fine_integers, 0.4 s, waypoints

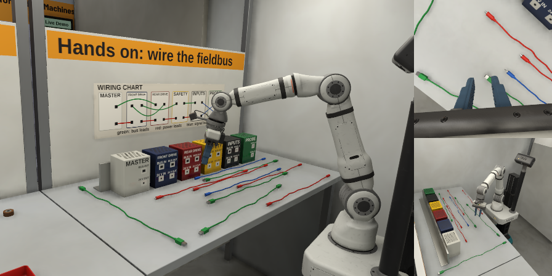R 547 263 179, 17 14 -97, 63 -77 0, 28. Base. Camera -142 1169 510, 59 -78 -21, -79 -61 6
54732,26328,17881,-28745,-10271,-3259,2769,0,0,0

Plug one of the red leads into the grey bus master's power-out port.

62494,29991,12291,-24718,-15390,-4722,2769,-1,0,-1
